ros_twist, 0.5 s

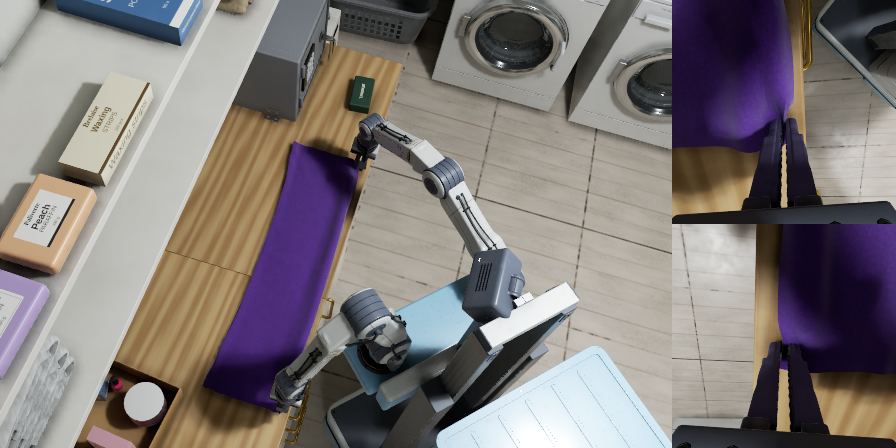R 861 -83 857, 9 1 -100, 70 71 7, 8. L 282 482 856, 4 5 -100, -70 -71 -7, 4. Camera -146 737 2822, 38 -29 -88, -48 -87 8

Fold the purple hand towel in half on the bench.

right_twist: {linear: {x: 0.020, y: 0.020, z: 0.104}, angular: {x: 0.00, y: 0.00, z: 0.00}}
right_gripper: {position: 0.002}
left_twist: {linear: {x: 0.020, y: 0.018, z: 0.102}, angular: {x: 0.00, y: 0.00, z: 0.00}}
left_gripper: {position: 0.003}
